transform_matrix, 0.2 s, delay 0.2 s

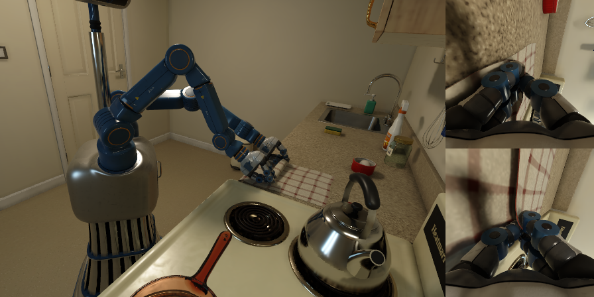R 565 -376 27, 69 -50 -53, 43 -31 85, 0, tips 0 -5 115, 17 8 119, -18 8 120. L 709 -233 26, 68 -61 -40, 30 -27 92, 0, tips 0 5 116, 18 -6 119, -17 -8 120. Camera 157 -1069 471, 28 87 -40, 96 -27 8
right matrix: 0.586 0.428 0.688 0.565 0.810 -0.312 -0.496 -0.376 0.002 0.848 -0.529 0.027; gripper: 0.000; thumb: 0.000 -0.005 0.115; index: 0.017 0.008 0.119; middle: -0.018 0.008 0.120
left matrix: 0.669 0.301 0.679 0.709 0.743 -0.269 -0.613 -0.233 -0.002 0.915 -0.403 0.026; gripper: 0.000; thumb: 0.000 0.005 0.116; index: 0.018 -0.006 0.119; middle: -0.017 -0.008 0.120

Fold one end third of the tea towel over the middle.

right matrix: 0.586 0.428 0.688 0.561 0.810 -0.312 -0.496 -0.373 0.002 0.848 -0.530 0.022; thumb: 0.000 0.002 0.111; index: 0.015 0.001 0.117; middle: -0.015 0.001 0.116
left matrix: 0.670 0.301 0.679 0.705 0.743 -0.269 -0.613 -0.230 -0.002 0.915 -0.404 0.020; thumb: 0.000 -0.003 0.111; index: 0.015 -0.003 0.117; middle: -0.016 -0.001 0.117
